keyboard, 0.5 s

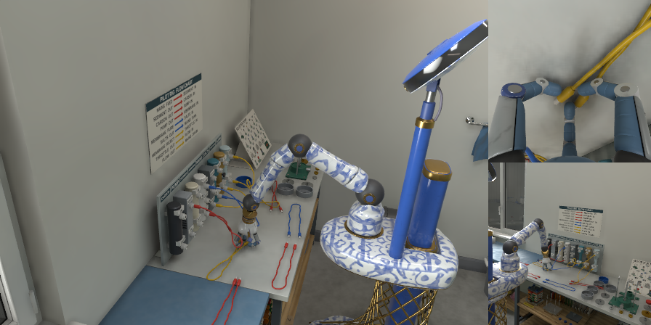R 31 1152 1561, -8 98 16, -91 -14 39, 28, tips 0 -22 132, 19 11 133, -19 11 132. Base. Camera 1158, 1 43 90, 100 -2 0

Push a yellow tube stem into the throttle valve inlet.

> f3
